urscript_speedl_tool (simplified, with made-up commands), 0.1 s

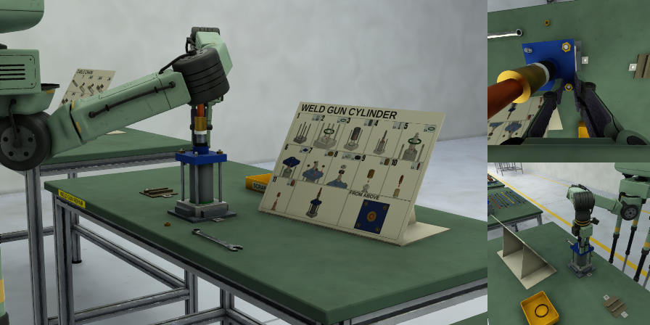R -101 232 1702, -2 99 -14, -52 11 85, 19. Base. Camera 408, 0 17 99, 100 0 0

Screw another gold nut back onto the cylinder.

speedl(in_tool([0.002, 0.007, 0.001, 0.03, 0.01, -0.38]), a=5)
rq_move(234)
set_base([0.000, 0.000, 0.00])
